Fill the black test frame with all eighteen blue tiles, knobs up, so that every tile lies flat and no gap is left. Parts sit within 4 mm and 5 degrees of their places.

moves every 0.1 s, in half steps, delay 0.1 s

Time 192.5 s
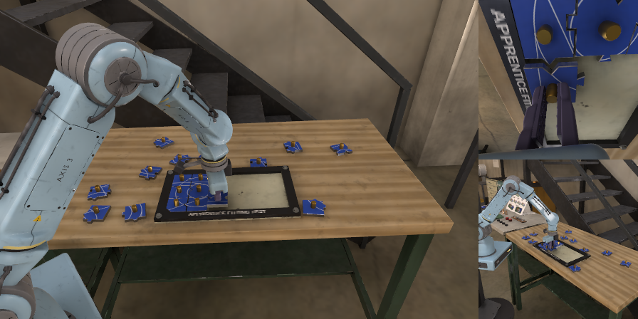C534 R480639414500600498479502598013e449533363

R499502496500502500500
R498506494
R499508496
R499508498
R500510500
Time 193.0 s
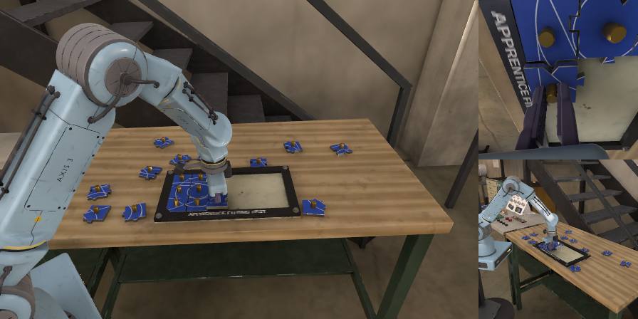C534 R480641413500600499480501598013e449533363

R500510500
R499510498
R499508498
R499504498
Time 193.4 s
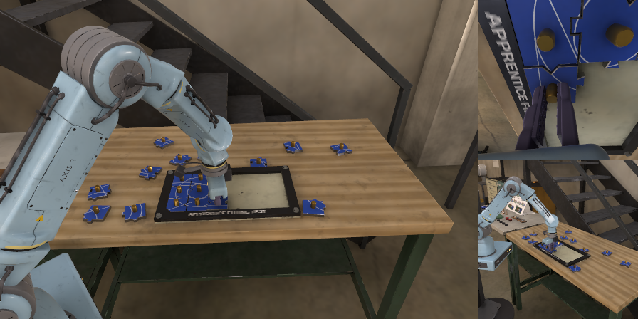C534 R480643413500600499480501598013e450534364

R499502498
R499500498500500500500
hold
R499502498500500500514
